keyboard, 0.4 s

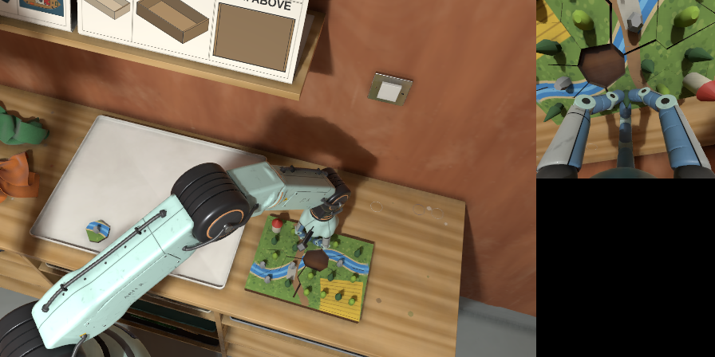R 170 1156 524, -1 100 0, -48 0 88, 8, tips 0 -11 145, 11 7 145, -11 6 145. Base. Camera 1200, 4 85 52, 100 -4 0

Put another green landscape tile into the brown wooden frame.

> r2 s1 x1 thumb 0 -18 10 index 23 12 15 middle -19 12 12
